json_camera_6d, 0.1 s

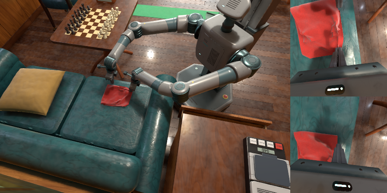R -273 -120 1354, -12 45 88, 24 -85 47, 0. L -117 -53 1344, -26 41 88, 23 -85 47, 2. Camera 1604, -5 -49 -87
{"right": {"position": [-0.273, -0.120, 1.354], "rotation": [-0.964, -0.267, 0.004, 0.237, -0.851, 0.469], "gripper": 0.000}, "left": {"position": [-0.117, -0.053, 1.344], "rotation": [-0.937, -0.326, -0.128, 0.233, -0.853, 0.467], "gripper": 0.002}}

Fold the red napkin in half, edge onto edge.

{"right": {"position": [-0.274, -0.119, 1.359], "rotation": [-0.964, -0.266, 0.004, 0.237, -0.851, 0.469], "gripper": 0.000}, "left": {"position": [-0.119, -0.054, 1.341], "rotation": [-0.938, -0.324, -0.125, 0.232, -0.852, 0.469], "gripper": 0.000}}
